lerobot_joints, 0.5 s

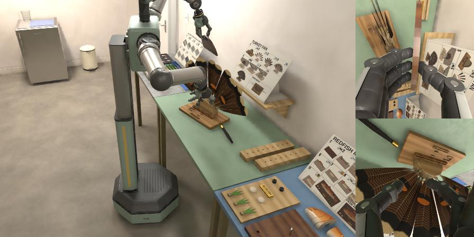R joints 76 85 -93 135 -44 -3 -19, 411 -220 273, 28 51 -81, -89 46 -1, 36, tips 0 -28 145, 23 99 132, 0 26 147, -23 102 129. L joints 154 29 -114 128 -73 28 19, 450 148 551, 35 11 -93, 89 28 37, 3, tips 0 11 144, 23 -10 146, 0 -10 146, -23 -10 146. Torso joints 938. Base. Camera 110 -1709 1120, 7 84 -54, 100 -8 1
{"right_j1.pos": 76.3, "right_j2.pos": 85.3, "right_j3.pos": -93.5, "right_j4.pos": 135.4, "right_j5.pos": -43.6, "right_j6.pos": -3.3, "right_j7.pos": -19.3, "right_grip.pos": 29, "right_thumb_x.pos": 0.0, "right_thumb_y.pos": -27.8, "right_thumb_z.pos": 145.3, "right_index_x.pos": 23.0, "right_index_y.pos": 99.1, "right_index_z.pos": 132.3, "right_middle_x.pos": 0.0, "right_middle_y.pos": 26.1, "right_middle_z.pos": 146.9, "right_ring_x.pos": -23.0, "right_ring_y.pos": 102.2, "right_ring_z.pos": 129.4, "left_j1.pos": 153.7, "left_j2.pos": 29.0, "left_j3.pos": -114.1, "left_j4.pos": 127.7, "left_j5.pos": -73.1, "left_j6.pos": 28.5, "left_j7.pos": 19.4, "left_grip.pos": 3, "left_thumb_x.pos": 0.0, "left_thumb_y.pos": 11.0, "left_thumb_z.pos": 144.3, "left_index_x.pos": 23.0, "left_index_y.pos": -10.1, "left_index_z.pos": 146.3, "left_middle_x.pos": 0.0, "left_middle_y.pos": -10.1, "left_middle_z.pos": 146.2, "left_ring_x.pos": -23.0, "left_ring_y.pos": -9.9, "left_ring_z.pos": 146.0, "t1.pos": 937.7, "forward.pos": 0.0, "left.pos": 0.0, "turn_left.pos": 0.0}

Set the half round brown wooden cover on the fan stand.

{"right_j1.pos": 76.3, "right_j2.pos": 85.1, "right_j3.pos": -93.5, "right_j4.pos": 135.3, "right_j5.pos": -43.7, "right_j6.pos": -3.3, "right_j7.pos": -19.2, "right_grip.pos": 28, "right_thumb_x.pos": 0.0, "right_thumb_y.pos": -27.2, "right_thumb_z.pos": 145.2, "right_index_x.pos": 23.0, "right_index_y.pos": 102.0, "right_index_z.pos": 129.4, "right_middle_x.pos": 0.0, "right_middle_y.pos": 26.2, "right_middle_z.pos": 146.8, "right_ring_x.pos": -23.0, "right_ring_y.pos": 101.7, "right_ring_z.pos": 130.2, "left_j1.pos": 153.6, "left_j2.pos": 29.3, "left_j3.pos": -114.2, "left_j4.pos": 127.9, "left_j5.pos": -72.9, "left_j6.pos": 27.8, "left_j7.pos": 19.6, "left_grip.pos": 0, "left_thumb_x.pos": 0.0, "left_thumb_y.pos": -6.9, "left_thumb_z.pos": 135.6, "left_index_x.pos": 23.0, "left_index_y.pos": 0.3, "left_index_z.pos": 141.9, "left_middle_x.pos": 0.0, "left_middle_y.pos": 0.6, "left_middle_z.pos": 141.4, "left_ring_x.pos": -23.0, "left_ring_y.pos": 1.6, "left_ring_z.pos": 140.5, "t1.pos": 937.7, "forward.pos": -54.3, "left.pos": -86.9, "turn_left.pos": 10.9}
